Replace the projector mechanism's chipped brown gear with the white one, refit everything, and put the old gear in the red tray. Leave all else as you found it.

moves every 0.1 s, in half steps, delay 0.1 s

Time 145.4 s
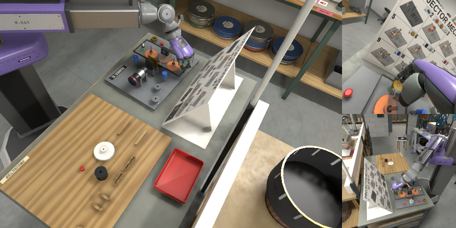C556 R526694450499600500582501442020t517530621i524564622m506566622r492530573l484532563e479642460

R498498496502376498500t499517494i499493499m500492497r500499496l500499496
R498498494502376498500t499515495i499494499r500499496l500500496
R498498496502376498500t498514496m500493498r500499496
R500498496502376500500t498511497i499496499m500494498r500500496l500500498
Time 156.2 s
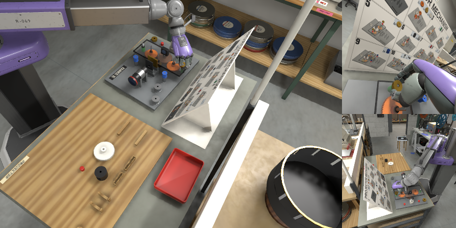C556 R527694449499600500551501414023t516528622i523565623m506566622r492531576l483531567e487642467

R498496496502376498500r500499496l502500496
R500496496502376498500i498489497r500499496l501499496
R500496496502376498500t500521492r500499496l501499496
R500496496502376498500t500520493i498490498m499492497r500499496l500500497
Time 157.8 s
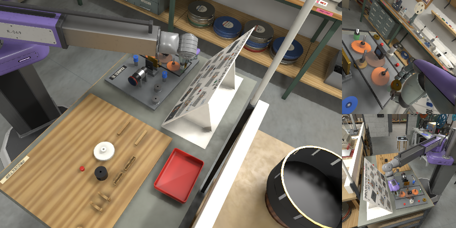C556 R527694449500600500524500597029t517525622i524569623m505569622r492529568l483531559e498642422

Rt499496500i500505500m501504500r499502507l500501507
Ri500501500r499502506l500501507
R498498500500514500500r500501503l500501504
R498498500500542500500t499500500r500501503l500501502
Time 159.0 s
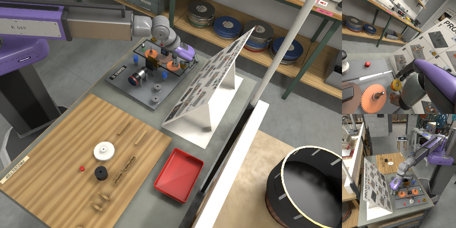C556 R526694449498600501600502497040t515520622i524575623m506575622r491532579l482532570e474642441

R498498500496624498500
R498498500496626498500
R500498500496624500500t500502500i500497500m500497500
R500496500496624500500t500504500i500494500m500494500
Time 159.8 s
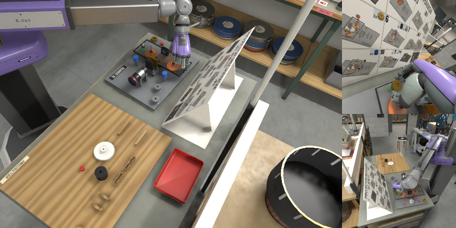C556 R526694449501600501501501400029t515525622i524569623m506569622r491532579l482532570e495642470

R498496498498438500500t500504500
R498498498500400500500t501505499r500499498
R498498498500382500500t501513496i499495499m500495498r500499496l501500497
R498498498500376500500t502521492i498490497m499490496l501499496
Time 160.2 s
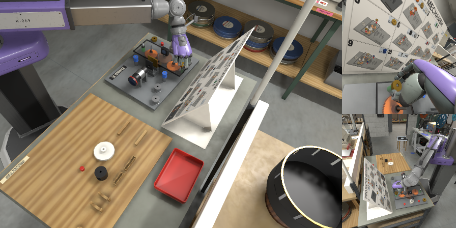C556 R526694449499600500542501409024t516528622i524567623m506567622r491531578l482532570e489642468

R496498498500376498500i498489497r500499496
R498498498502376498500t500521492i499489497m499488496r500499496l501499496
R498498496502376498500t499520493r500499496l501500496
R498498496502376498500r500499496l501500496
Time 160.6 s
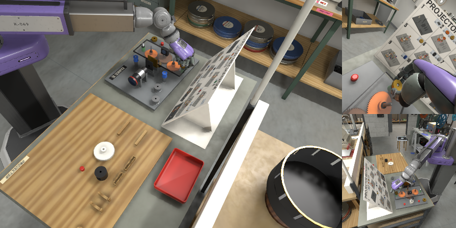C556 R526694449499600499595501470020t517530621i524565622m505566622r492530573l483531564e475642453

R498498496502376498500r500499496l501500496
R500498496504378500500t498519493r500499496l501500496
R500498496504376500500t498518494i498490498m501489496r500499496
R500498496504374500500t498517494i498491498r500499496l500500497
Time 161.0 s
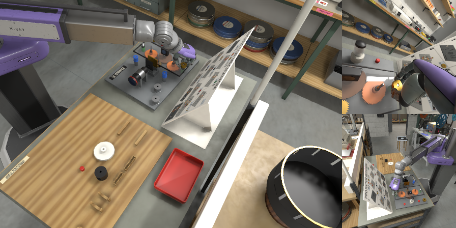C556 R526694449499600499587501550020t517530621i524565622m505566622r492529569l484531559e477642435

R502500498504386500500t499509497i499496499m500495498r500500499l500500499
R502500498502402500500t501500500i501500500m499500500r500501502l500500502
R502498498502446500500i500501500m499501500l500500502
R502498498502506500500t499500500i500501500
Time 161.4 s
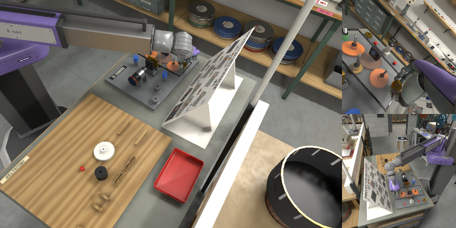C556 R526694449501600499533501594022t518529621i524566623m505566622r492529568l483531559e493642424

R500498498502562502500i500501500m500501500
R498498500500598502500t498500500m500502500
R498498500500616500500t499495500i500504500m500505500l500500501
R496498500500622498500t499492500i499508500m500507501r500501503l500500502
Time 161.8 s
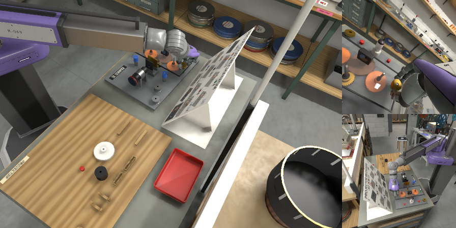C556 R527694449499600500570501572026t516527622i525568623m505568622r492529569l483531559e487642426

R496496500498622498500t499491499i499507500m501505500r500500505l500499506
R498496502498622498500t499496500i499503500m501503500r499501507l499501508
R500496502498622498500r499501505l499501507
R500496500498624498500t500501501l500501503
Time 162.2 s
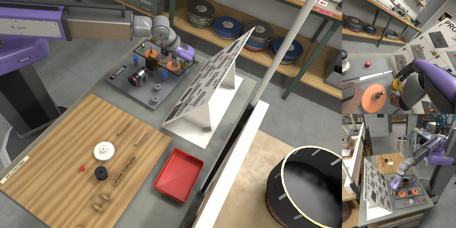C556 R526694449498600501600502498041t515519621i524575623m506574623r491530576l483531566e474642441

R500496500496626498500r500501501l500501502
R500496500496626498500l500501502
R500496500496626500500t500503500i500497500m500497500l500501503
R500496498496624502500t500505500i500496500m500496500
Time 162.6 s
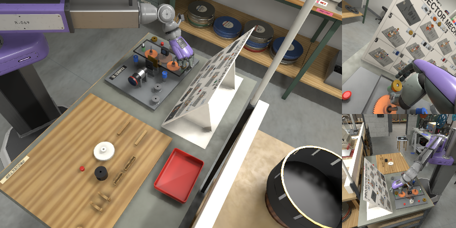C556 R526694449500600502566501425039t515520622i523574623m506575623r491531578l482532569e478642460

R500496500496614502500t500505500i500496500m500496500
R500496500496598502500t500505500i500496500m500496500l500500501
R500496500498568502500t500504500i500496500m500496500
R498496500498534502500t500501499i501500500m501500500
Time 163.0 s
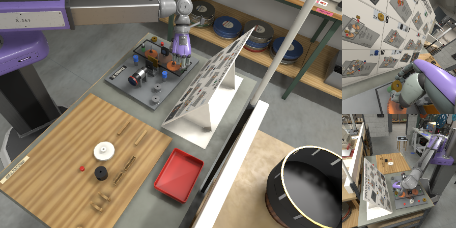C556 R527694449501600500500500400029t515526622i523569623m506569623r491531578l482532570e496642470

R498498498t501507498i500498500m500498499r500499498l500500499
R498498498500502502500t502515495i499495499m500495498r500499496l501499497
Rt502523492i498490498m499490497l501499496
Ri499491498r500499496l502499496
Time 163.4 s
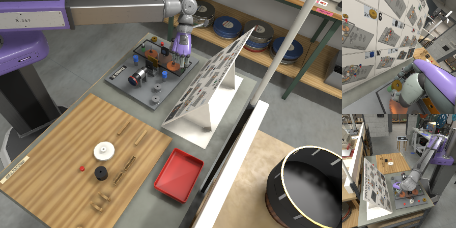C556 R527694449500600500491500400023t515528621i523566623m506567622r491531576l482531568e500642471

R498498496500496500500t503522492i499490498m500490497r500499496l502500496
R498498498500472500500r500499496l501500496
R498498498500442500500t503523492r500499496l501499496
R498498498500412500500t502522492i499491498m500492497r500499496l500499496
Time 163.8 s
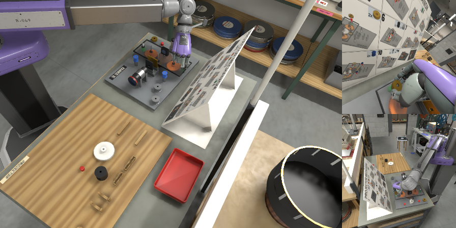C556 R527694449500600500502500400022t515529621i523565623m506565622r491530572l484531562e499642471

R500498498500390500500t502520493i499492498m499493497r500499496
R498498498500378500500t501517494i499493498m499494498r500499496
R498498498502376498500t501515495i499494498m500495498r500500496l500501498
R498498496502376498500i500495499m500496499r500500496
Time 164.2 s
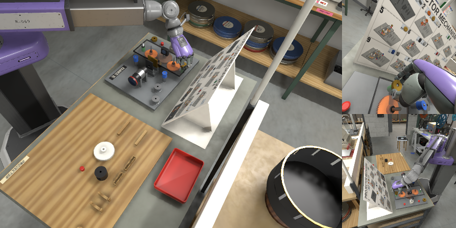C556 R526694449498600500568501427022t516529621i523566623m505565622r492528568l483530558e483642464

R498498498502376498500t501516494i500493498m500495498
R500498498502376498500t501521492i499490498m500492497r500500497
R500498496502376498500m500491497
R500498496502376498500t501522492i498489498m500490497
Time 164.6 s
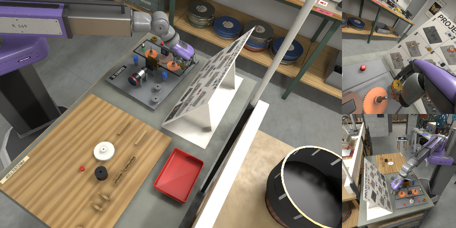C556 R526694449499600499600501500021t516529621i524566623m506565622r492528565l483531557e474642446

R500498498504376498500r500500498
R500498498504376500500t501520493m500491497
R500500500504378500500t500515495i499492498m500494498
R500500500502394502500t500505498i500497499m500498499r500500499
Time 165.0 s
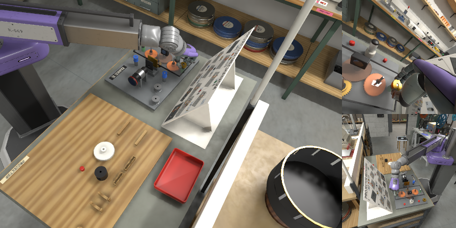C556 R526693449500600499568501574021t516530621i523566623m506565622r492528565l483531556e482642429

R500498500502418502500t500500499i500501500m500501500r500500501
R500498500502476502500t500499500r500500501
R498498500502536500500i500501500m500501500r499500500
R496498500500584500500i500501500m500502500r500500499
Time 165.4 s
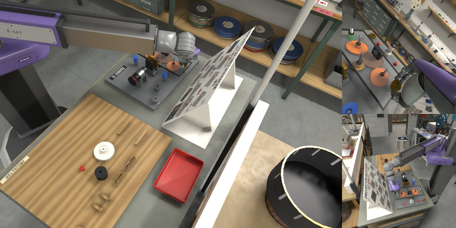C556 R527694449500600500535500594025t516527621i523568623m506566622r492528566l483531557e496642423

R496498502500608500500t500498500i500503500m500504500
R498498502500622500500t500494500i500506500m500507500r500500503l500500503
R498498500500624498500t500493500i500506500r500501505l500500505
R498496500500622498500t500495500m500504500r500501505l499501510
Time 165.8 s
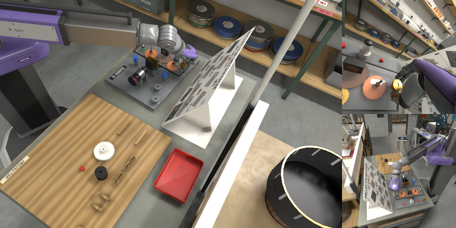C556 R526694449498600500588501547034t515523622i523572623m506572622r492528567l483531558e481642431

R498496502498624498500l499501506
R500496502498624498500r500501503
R500496500496624498500r499501503l500501502
R502496498496624498500l500501503
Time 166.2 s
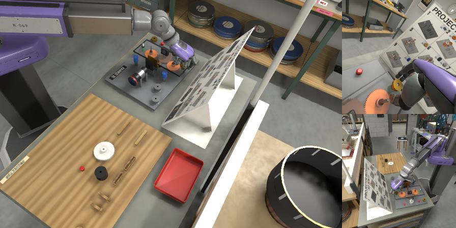C556 R526694449499600501594502467040t515520622i523575623m506574622r492530573l482532565e474642448

R502496500496624498500t500501500i500499500r500501505l500501505
R500496502496624500500t500504501i500496500m501497501
R498496500496622500500r500501502
R498496500498608500500t500504500i500496500m500496500
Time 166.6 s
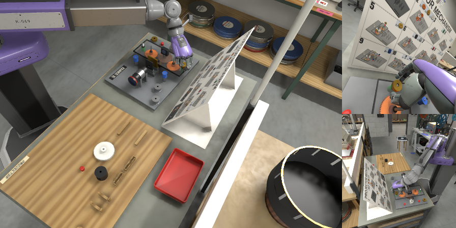C556 R526694449500600501540501408035t515522622i523572623m506573623r492531578l481533570e484642465

R500496500498582502500t500505500i500496500m500495500
R500496500498524502500t500505500i500496500m500495500
R500496500498464502500t500504499i500499500m500498500l501500500
R496496500500416502500t501512496i500494499m500494498r500499497l501499498
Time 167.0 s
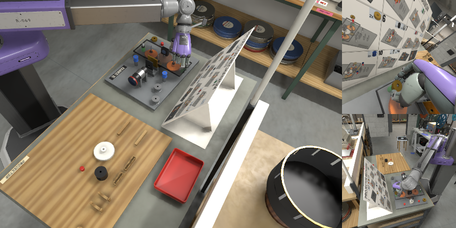C556 R527694449500600500503500400025t515527622i523568623m506568623r491531578l481533570e498642471

R498498498500390500500t502520493i499490498m499490496r500499496l501499496
R498498496500380500500t501522491i499489497m499488495r500499496l502499496
R496496496500376498500t501522492r500499496l502500496
R498496496502376498500r500499496l502500496
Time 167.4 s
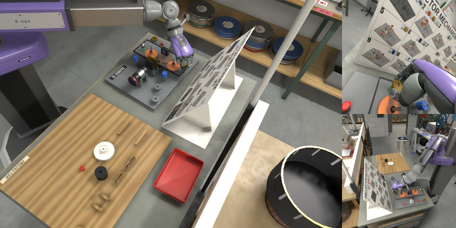C556 R526694450499600500568501427020t517530621i523565622m506566622r492530575l483531566e482642464

R498496496502376498500t500521492r500499496l501499496
R498498496502378498500t499520492m500490496r500499496l500499496
R500498496502376498500t499519493i499491498m500491497r500499496l500499496
R500498496502376498500t498518493i499492498r500499496
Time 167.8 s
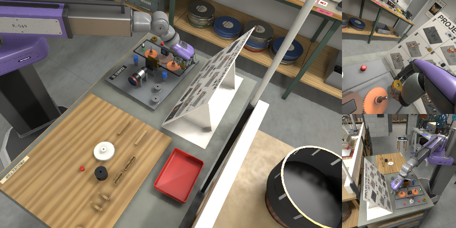C556 R526694450499600499600501500020t517530621i524565622m505566622r492529570l483531560e473642446

R502498496502374498500t498517494r500499496l500500498
R502500496504376500500t498516494m501491497r500500496l500501498
R502498498504380500500t499512496i499495499m500494498r500500498
R502498498504394500500t500504499i500498500m500498500r500500501l500500501
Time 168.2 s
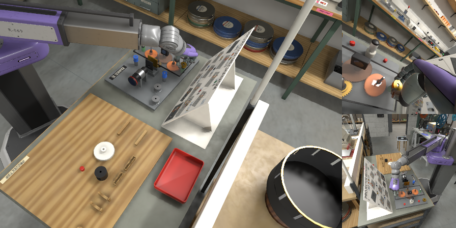C556 R526694449500600499568501574021t517530621i524565622m506566622r492528566l483531557e482642429

R502498498502414500500t500501500i500501500m499501500r500500502
R502500498502448502500t499500500
Rt499500500i500501500m500501500
Rt498500499i500501500m500502500
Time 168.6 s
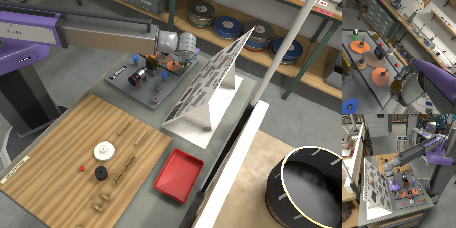C556 R526694449500600500525500597024t518528622i524567622m505567622r492528568l483531558e497642423

Rt498498499i500503500m500504500
Rt498492499i500508500m500507500r500501503l500500502
R498496500500498500500t497491500r500500504l500500508
R498496500t498494500m501504500r499502507l500501507
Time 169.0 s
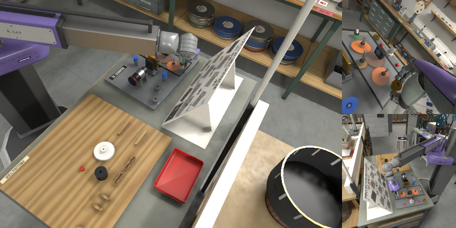C556 R526694449500600500524500597035t516523621i524572623m505573622r492529569l483531559e498642422

R498498500500512500500t499499501r500501504l500500504
R498498500500536500500r500501503l500500502
R496498500500564500500r500501503l500501502
R496496500500586500500l499502505
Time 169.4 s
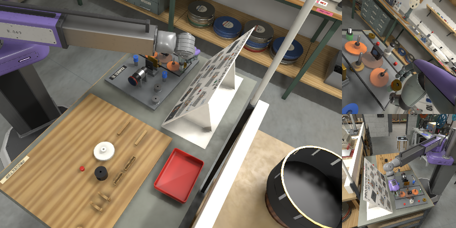C556 R527694449500600500538500593040t515520622i524575623m506575622r492530575l483531566e496642423

R496498500500600498500
R498496500498606498500
R498496500498606498500
R498496502500604498500
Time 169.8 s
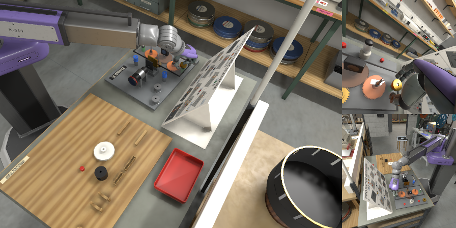C556 R526694449499600500587501549040t515520622i524575623m506575622r492531578l482532570e481642430

R498498502500606498500
R500498500498606498500
R500496500496608498500t500504500i500498500m500497500
R500496500496606498500t500505500i500495500m500496500
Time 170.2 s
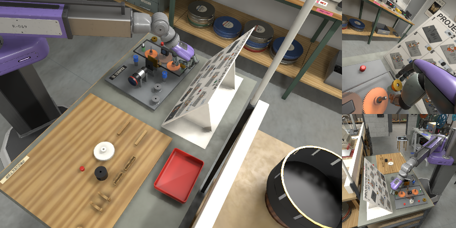C556 R526694449499600501598501481040t515520622i524575623m506575622r492531578l482533570e474642445

R500496500498596498500t500505500i500492501m500496501
R500496500498584498500t500504500i500497500m500496500
R498496500498546500500t500504500i500497500m500495500
R498496500498494500500t500502499i500496499m500498499
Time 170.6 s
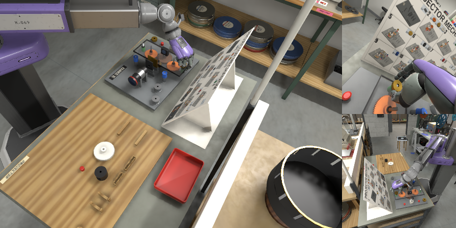C556 R527694449501600501570500428028t515526622i524569623m506570623r492531578l482533570e478642460

R498498500498446502500t501509497i499492499m500496499r500500498l501499499
R498500498498414500500t502516494i498489498m500493497r500499496l501499496
R498498498500400500500t502520492i498488497m499490496r500499496l502499496
R498498496500394500500t500520492m499490496r500499496l502500496
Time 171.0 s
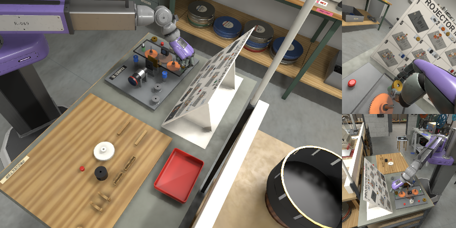C556 R526694450499600500591500458021t517529621i523564623m506566622r492530575l482532567e476642456

R498496496502394500500t500520493i499488497r500499496l502500496
R500496496502392498500t499519493r500499496l501499496
R500498496502392498500r500499496l501499496
R502498496502394500500t498518493i498490497m500492497r500499496l500499496
